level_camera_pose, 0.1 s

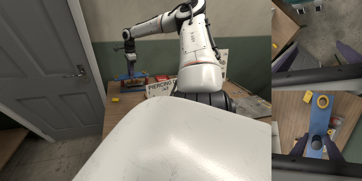R -37 349 579, 0 100 -1, -31 1 95, 56. L -295 24 -11, 0 100 0, -47 0 -88, 128. Base. Head -62 40. Camera 515, 0 65 76, 100 0 0
R491587395500600499469501595056 L426506247500600500453500412128 B500500500 E500500

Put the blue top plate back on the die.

R495584405500600500481500598045 E501500
